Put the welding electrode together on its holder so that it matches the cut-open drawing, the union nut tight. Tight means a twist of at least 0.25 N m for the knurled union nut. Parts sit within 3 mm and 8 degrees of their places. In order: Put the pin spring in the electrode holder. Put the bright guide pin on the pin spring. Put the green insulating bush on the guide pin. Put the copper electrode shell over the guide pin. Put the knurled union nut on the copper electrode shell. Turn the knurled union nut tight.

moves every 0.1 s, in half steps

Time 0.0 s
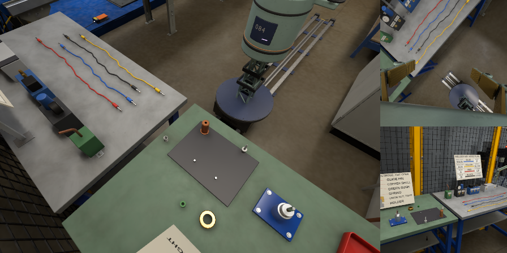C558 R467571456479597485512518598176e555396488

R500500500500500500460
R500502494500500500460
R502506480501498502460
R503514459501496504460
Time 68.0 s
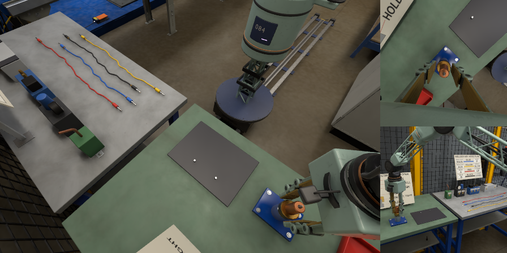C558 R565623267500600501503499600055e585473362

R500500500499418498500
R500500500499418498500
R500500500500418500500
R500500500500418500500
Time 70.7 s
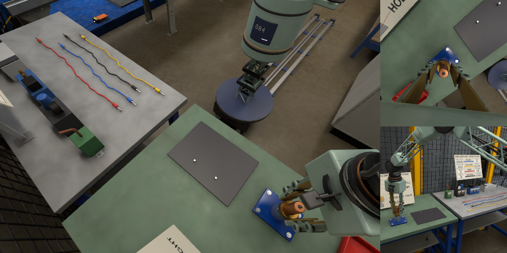C558 R565623267500600500506500600047e585472362

R499500498502582499500
R499500498500582500500
R499500498501582502500
R499500498503582501500
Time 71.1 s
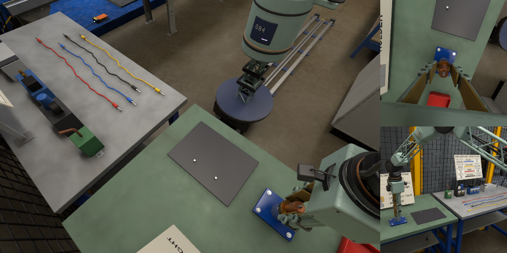C558 R565623267500600501562500578047e585472362

R499500498500584500500
R499500498499584498500
R499500498500582500500
R499500496500582500500
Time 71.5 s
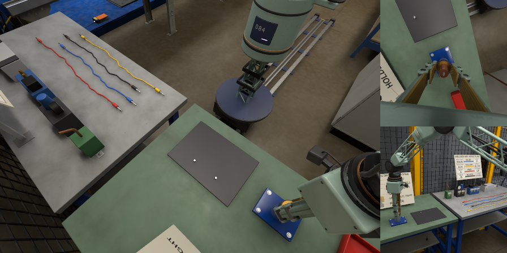C558 R566623267500600501596500528047e585473362

R499500496500582500500
R499500496498582501500
R499500496498582501500
R499500496498582501500
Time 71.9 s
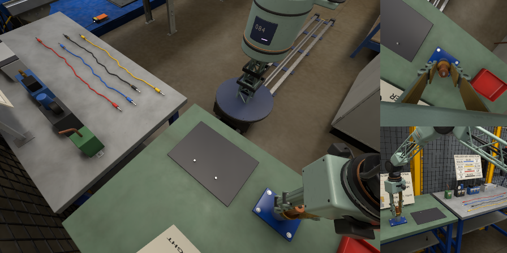C558 R566623267501600501595500468047e585473362

R497500497501582502500
R497500497501582502500
R497500497501582502500
R497500499499584503500
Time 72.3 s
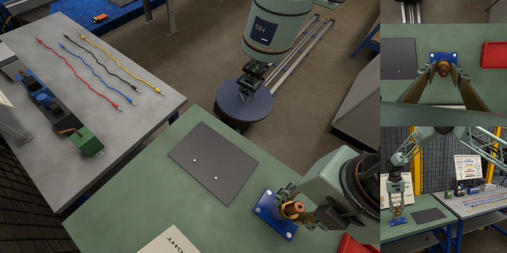C558 R566623267501600501559500419047e585473362

R497500499499584504500
R497500499501582504500
R497500497503582501500
R497500499502582499500
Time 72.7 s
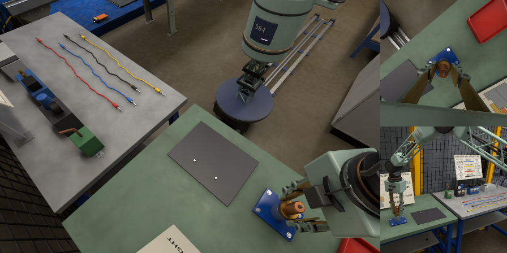C558 R566623267500600500501500400047e585472362

R497500499500582500500
R497500499501582502500
R497500499503582501500
R497500499501582502500
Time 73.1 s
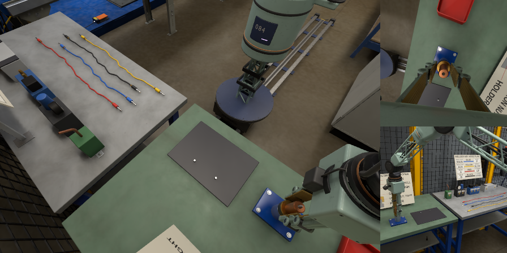C558 R566623267500600500444500417047e585472362

R497500499500582500500
R497500499500582500500
R497500499500582500500
R498500501500582500500
